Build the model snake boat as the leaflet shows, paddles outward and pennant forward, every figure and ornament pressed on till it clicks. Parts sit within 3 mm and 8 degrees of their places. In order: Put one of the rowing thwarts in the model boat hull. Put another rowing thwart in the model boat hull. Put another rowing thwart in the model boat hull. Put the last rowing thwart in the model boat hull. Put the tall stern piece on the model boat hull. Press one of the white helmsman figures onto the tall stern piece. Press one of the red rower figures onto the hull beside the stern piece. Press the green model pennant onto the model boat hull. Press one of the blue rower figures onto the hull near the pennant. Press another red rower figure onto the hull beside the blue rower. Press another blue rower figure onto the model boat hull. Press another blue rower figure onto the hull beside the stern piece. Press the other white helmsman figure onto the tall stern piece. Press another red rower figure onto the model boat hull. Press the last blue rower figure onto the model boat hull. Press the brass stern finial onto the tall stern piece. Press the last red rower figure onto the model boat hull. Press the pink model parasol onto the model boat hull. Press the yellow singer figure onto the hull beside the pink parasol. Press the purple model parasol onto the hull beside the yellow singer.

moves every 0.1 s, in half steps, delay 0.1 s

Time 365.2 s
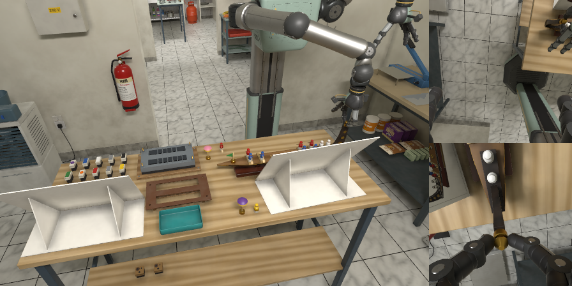C536 R642666509501600505491495599013t500485645i523596635m500515646r477598634e576567532 L685592548500600500402500479126t500576645i523398629m500426647r477398629e695501623

Rr500502498
R497500503
Ri500504497r500506495
hold
hold
R499498503
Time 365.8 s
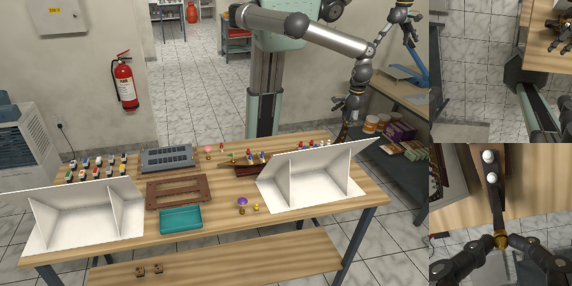C536 R642666509501600505491495599013t500485645i523599632m500515646r477597634e576567532 L685592548500600500402500479126t500576645i523398629m500426647r477398629e695501623

R499496503
hold
R497496503
hold
R496496502
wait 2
Rt500501500m500499500r500501499
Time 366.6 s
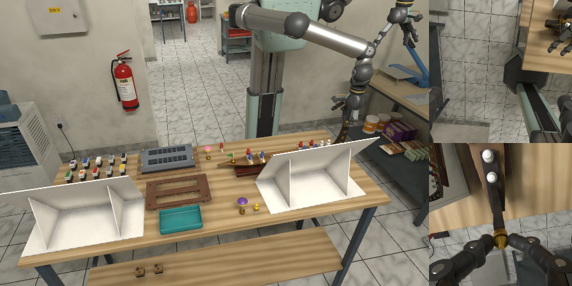C536 R642666509501600505491495599014t500484645i523600632m500516647r477597634e576567532 L685592548500600500402500479126t500576645i523398629m500426647r477398629e695501623

Rt500501500m500499500r500501500
Rt500499500m500501500
Rr500501499
Rt500498500m500501500r500500501
Rt500498500m500502500r500498502
Rt500495500m500505500r500500501
Rt500493500i500501499m500506500r500503498
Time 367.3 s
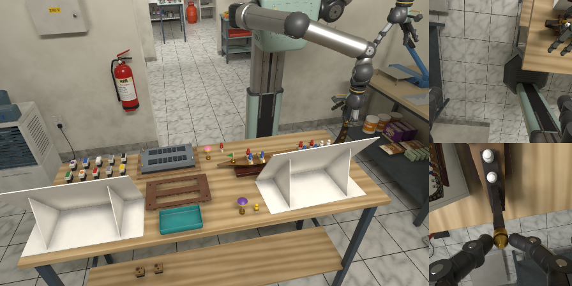C536 R642666509501600505491495599017t500482646i523600632m500517647r477597634e576567532 L685592548500600500402500479126t500576645i523398629m500426647r477398629e695501623

Ri500502498m500504500r500505496
hold
Ri500502498r500503497
hold
Rr500502498
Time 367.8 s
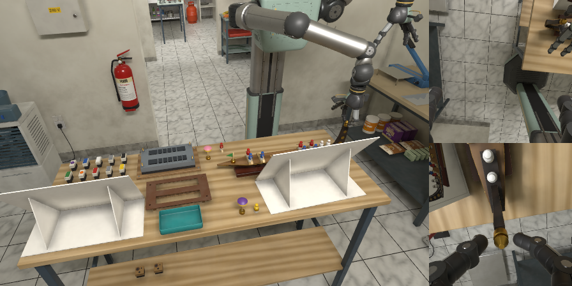C536 R642666509501600505491495599028t500476646i523602630m500522647r477600631e576567532 L685592548500600500402500479126t500576645i523398629m500426647r477398629e695501623

Rr500504496
Rr500503498
Rr500504496
Rr500503497
hold
hold
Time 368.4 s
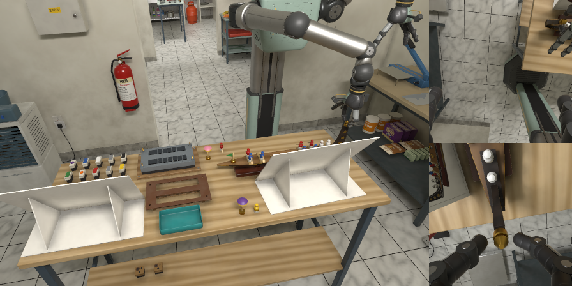C536 R642666509501600505491495599028t500476646i523602629m500522647r477602629e576567532 L685592548500600500402500479126t500576645i523398629m500426647r477398629e695501623

R497490503
R497480503
R496466502
R494458502
R486466503
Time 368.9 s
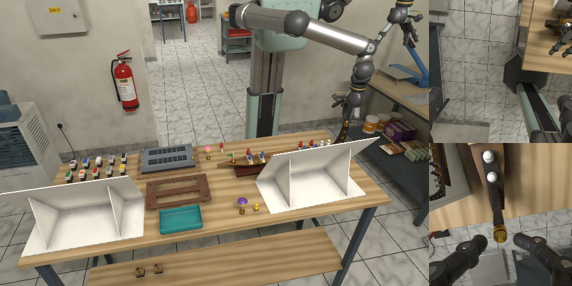C536 R642661509501600505491495599029t500476646i523602629m500522647r477603629e575563532 L685592548500600500402500479126t500576645i523398629m500426647r477398629e695501623

R477482507
R457490511
R435494516e437482468
R417496519
R405496522
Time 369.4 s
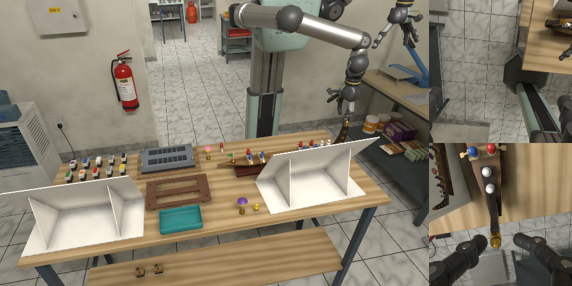C536 R631657512501600504491496599029t500476646i523602629m500522647r477603629e560558524 L685593548500600500402500479126t500576645i523398629m500426647r477398629e695502623

R407496521502494499500
R411498521502488499500
R419500518500482500500
R424500516500478500500
R429502516500478500500
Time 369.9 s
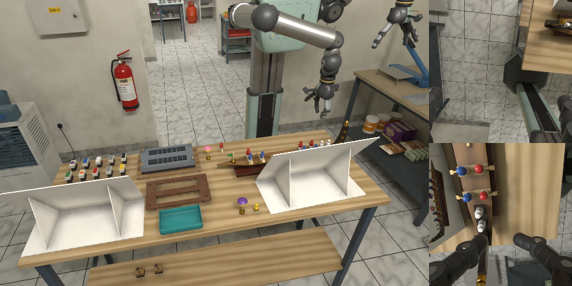C536 R608657516501600504480496598029t500476646i523602629m500522647r477603629e537556518 L685592548500600500402500479126t500576645i523398629m500426647r477398629e695502624

R428506515500480500500e445488497
R428508515500478500500
R427508513500478500500
R424512514500478500500
R428514515500478500500
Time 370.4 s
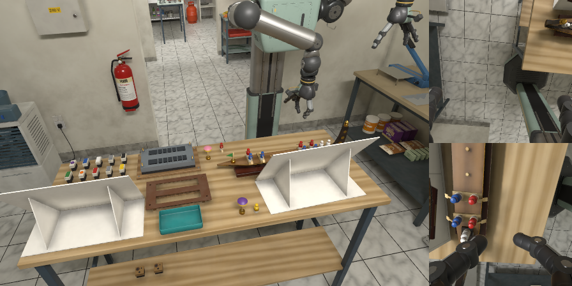C536 R588659520501600504461496592029t500476646i523602629m500522647r477603629e520554518 L685592548500600500402500479126t500576645i523398629m500426647r477398629e695502623

R426518515500478500500
R429518512500478500500
R427518513500478500500
R430518514497478499500
R427520513497478499500e441502516
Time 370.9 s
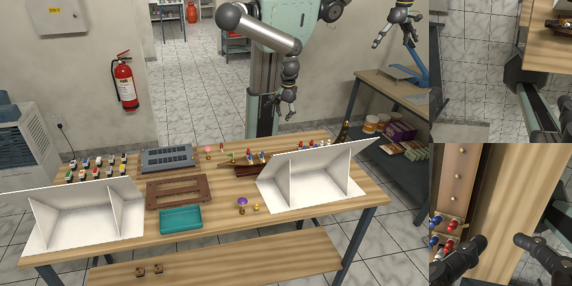C536 R569664523500600504442497581029t500476646i523602629m500522647r477603629e503555520 L685592548500600500402500479126t500576645i523398629m500426647r477398629e695502623

R427522513500478500500
R429522512500478500500
R429522512500478500500e430532525
R430520509497480499500e426540531
R430520509497480499500e428540536
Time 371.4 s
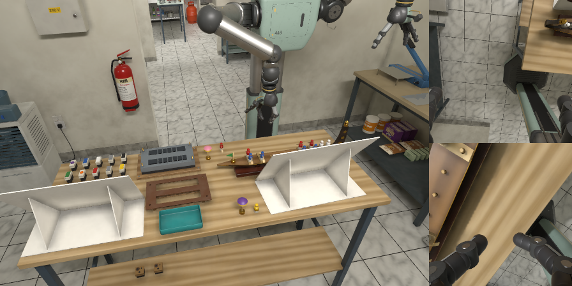C536 R550670525500600503426498567029t500476646i523602629m500522647r477603629e485561527 L685593548500600500402500479126t500576645i523398629m500426647r477398629e695502623

R430520509498478501500e437530537
R429522512498478501500e439526540
R430520509498478501500e435528546
R425522512500478500500e432528556
R424524510500480500500e436524561
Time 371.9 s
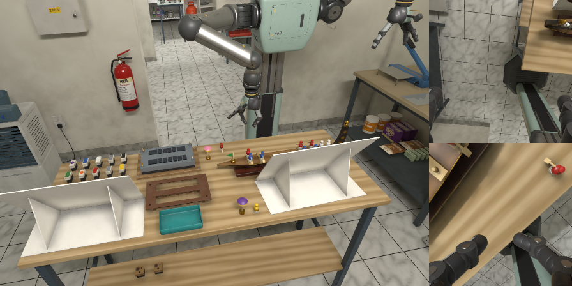C536 R530676528500600502414499550029t500476646i523602629m500522647r477603629e466568540 L685592548500600500402500479126t500576645i523398629m500426647r477398629e695501623

R424524510497478499500e441524566
R426524509497478499500e447520565
R428528510498478501500
R438530506498480501500
R444534506498484501500
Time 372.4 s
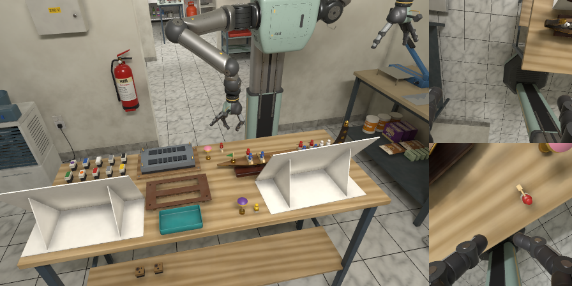C536 R510684530500600501405500532029t500476646i523602629m500522647r477603629e452574556 L684592548500600500402500479126t500576645i523398629m500426647r477398629e694502623

R457540505
R467546503
R477544501
R484542502
R493530503
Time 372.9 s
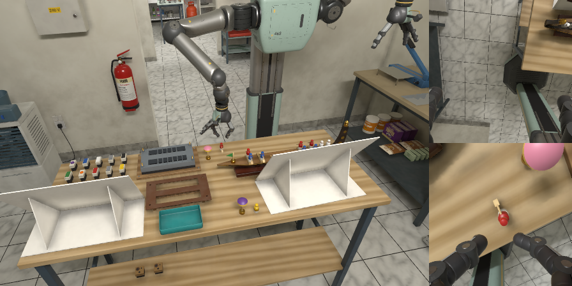C536 R500696530500600500404500527029t500476646i523602629m500522647r477603629e450577559 L685592548500600500402500479126t500576645i523398629m500426647r477398629e694502623

R499516503
R501506502
hold
hold
hold
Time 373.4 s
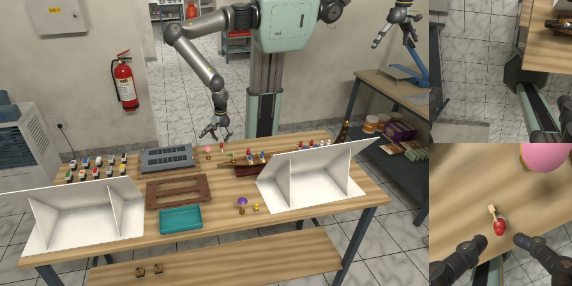C536 R500699530500600500404500527029t500476646i523602629m500522647r477603629e451578558 L685592548500600500402500479126t500576645i523398629m500426647r477398629e694502623

hold
R503498501
R504498500
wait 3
R498502501500498500500
R496508502
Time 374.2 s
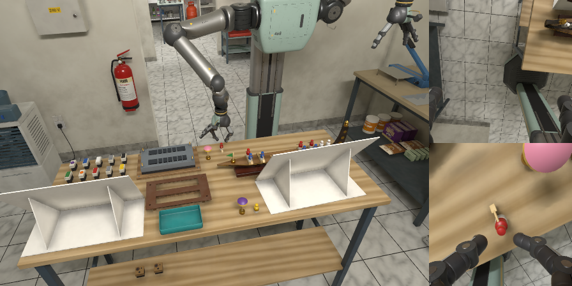C536 R500699530500600500404500527029t500476646i523602629m500522647r477603629e451578558 L685592548500600500402500479126t500576645i523398629m500426647r477398629e694502623

R496520502
R500528500
R501528502e508518492
R501522502e504518498
R499518503e504516498
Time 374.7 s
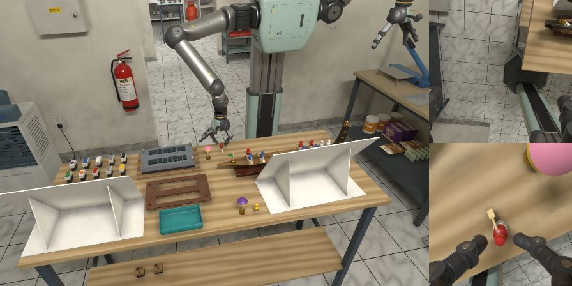C536 R500706529500600500404500526029t500476646i523602629m500522647r477603629e453582556 L685592548500600500402500479126t500576645i523398629m500426647r477398629e695502623

R501514502
R499510503
R501506502
R501504502
R501504502
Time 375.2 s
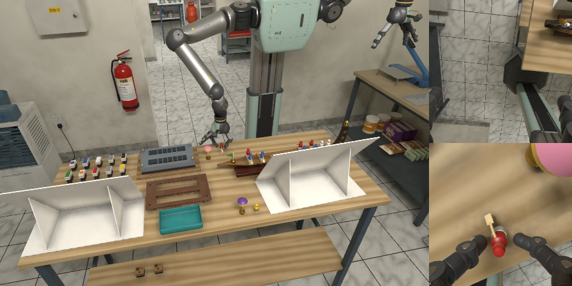C536 R500709529500600500404500526029t500476646i523602629m500522647r477603629e454583555 L685592548500600500402500479126t500576645i523398629m500426647r477398629e695502623

hold
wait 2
Rt500505500m500496500
Rt500507500m500495500
Rm500495500
Rt500507500m500494500
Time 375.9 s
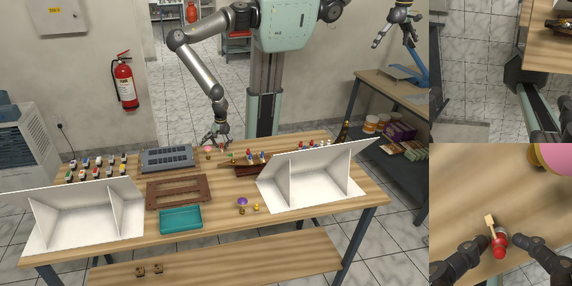C536 R500710530500600500404500526021t500480646i523602629m500519647r477603629e454584555 L685592548500600500402500479126t500576645i523398629m500426647r477398629e695502623

Rt500507500m500494500
Rt500507500m500494500
Rt500505498m500493497r500499501
Rt500511495i500495504m500482492r500495504
Rt500517490i500494505m500472485r500494505
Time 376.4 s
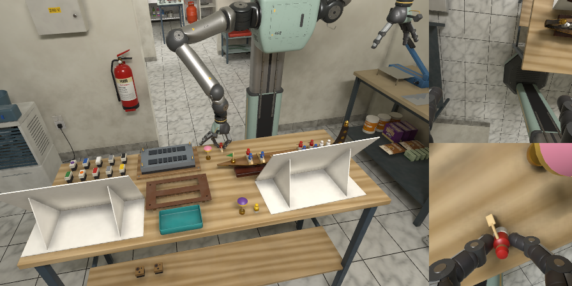C536 R500710529500600500404500526014t500485646i523602629m500516647r477602629e454584555 L685592548500600500402500479126t500576645i523398629m500426647r477398629e695502623

Rt500519490i500494505m500471484r500494505
Rt500519491i500494505m500470485r500494505
Ri500494505r500494505
Ri500493505r500493505
Ri500493504r500493504
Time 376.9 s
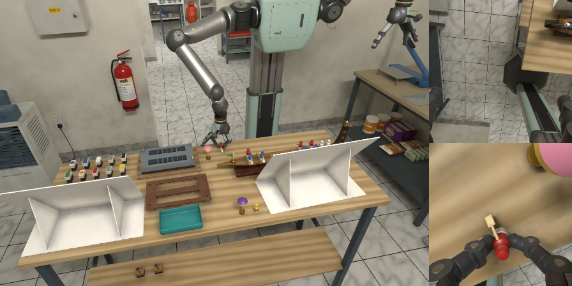C536 R499710529500600500404500526011t500486645i523594637m500515647r477594636e454584555 L685592548500600500402500479126t500576645i523398629m500426647r477398629e695502623

Ri500493504r500493504
Ri500493504r500493504
Ri500493504r500493504
Ri500493504r500493504
hold
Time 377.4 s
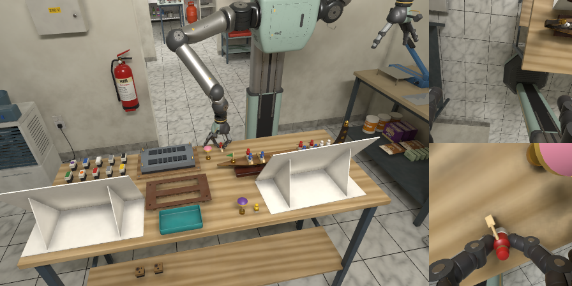C536 R499710529500600500404500526011t500486645i523583643m500515647r477583643e454584555 L685592548500600500402500479126t500576645i523398629m500426647r477398629e695502623

hold
R501496502
R501494502
R499488503
R499482503
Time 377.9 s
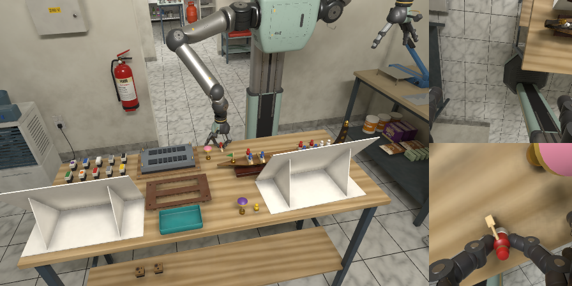C536 R500709529500600500404500526011t500486645i523579645m500515647r477580645e453583556 L685592548500600500402500479126t500576645i523398629m500426647r477398629e695502623

R501478502
R503474501
R501472502
R501472502
R501470502500506500500
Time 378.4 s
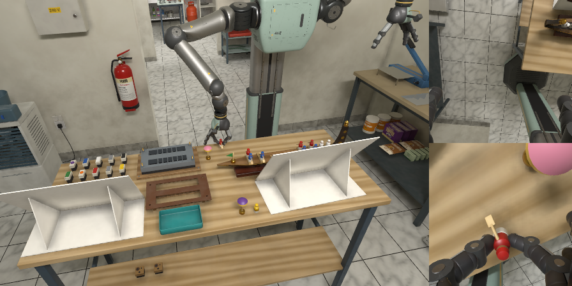C536 R499703530500600500404500526011t500486645i523579645m500515647r477580645e451581559 L685592548500600500402500479126t500576645i523398629m500426647r477398629e695502623

R501470502500512500500
R499472503500522500500
R501472502500532500500
R503474501500538500500
R503478501500538500500
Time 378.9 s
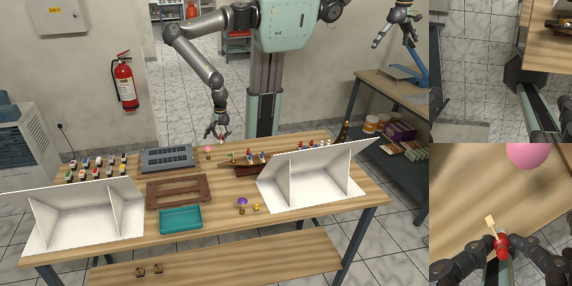C536 R499695529500600500411500545011t500486645i523579645m500515647r477580645e449578562 L685592548500600500402500479126t500576645i523398629m500426647r477398629e695502623

R507480501499538498500
R513482499499538498500
R519482499500538500500
R523484499502538499500
R526484496502538499500
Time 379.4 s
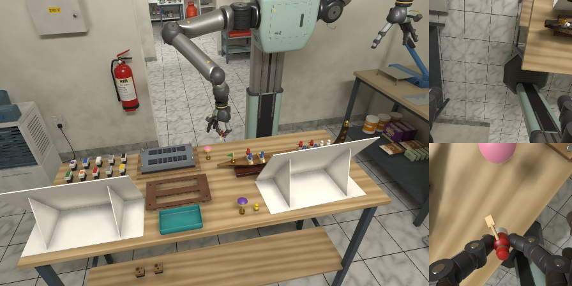C536 R503690529501600499433501574011t500486645i523579645m500515647r477580645e449578562 L685592548500600500402500479126t500576645i523398629m500426647r477398629e695502623

R529486497500538500500
R531486496500536500500
R531486496500536500500e515498474
R530488494500538500500e516496472
R529488492499538498500
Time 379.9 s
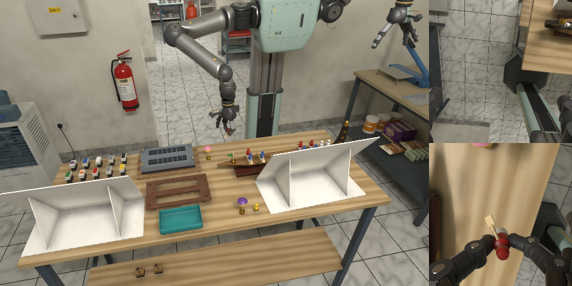C536 R511687527501600499463501593011t500486645i523579645m500515647r477580645e453578555 L685592548500600500402500479126t500576645i523398629m500426647r477398629e695502623

R527488493502538499500
R527488491502538499500
R525490492500538500500
R523490493500538500500
R522490491500538500500
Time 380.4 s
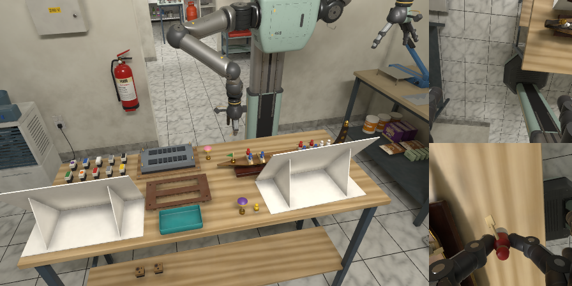C536 R518684525502600499499501600011t500486645i523579645m500515647r477580645e457578550 L685592548500600500402500479126t500576645i523398629m500426647r477398629e695502623

R524490490501538497500
R524490490501538497500t500518492m500470484r500499500
R524490490500538500500
R523490488500538500500e521496476
R524490486502538499500
